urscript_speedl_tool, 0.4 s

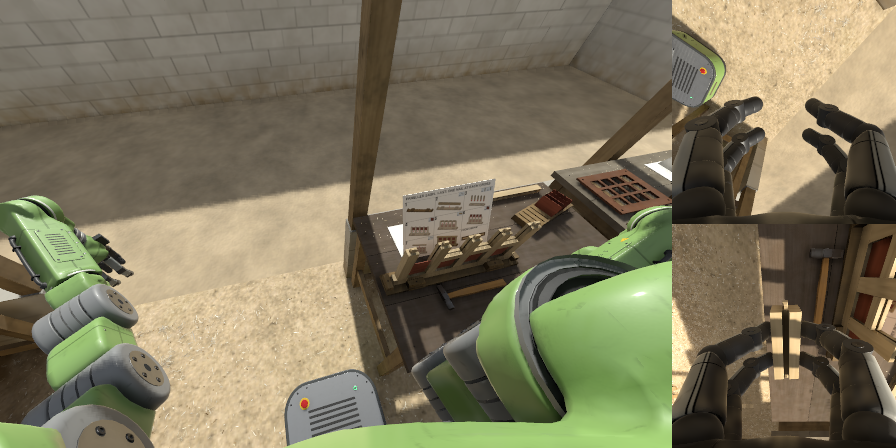R 585 590 246, 0 100 0, -26 0 97, 21, tips 19 -16 146, 18 21 146, -18 20 146, -18 -17 146. L -641 639 315, 1 100 0, -76 1 65, 42, tips 18 29 146, 18 -30 147, -18 -29 147, -18 29 147. Base. Head -14 53. Camera 1681, 0 79 61, 100 0 0

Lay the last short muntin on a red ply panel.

speedl(in_tool([-0.001, 0.007, 0.002, 0.00, 0.00, 0.00]), a=5) # right
rq_move(243) # right
set_thumb([0.000, 0.000, 0.000]) # right
set_index([0.000, 0.000, 0.000]) # right
set_middle([0.000, 0.000, 0.000]) # right
set_ring([0.000, 0.000, 0.000]) # right
speedl(in_tool([-0.005, 0.006, 0.004, 0.00, 0.00, 0.00]), a=5) # left
rq_move(169) # left
set_thumb([0.000, 0.000, 0.000]) # left
set_index([0.000, 0.000, 0.000]) # left
set_middle([0.000, 0.000, 0.000]) # left
set_ring([0.000, 0.000, 0.000]) # left
set_base([0.003, 0.000, -0.001])
set_head([0.00, 0.00])
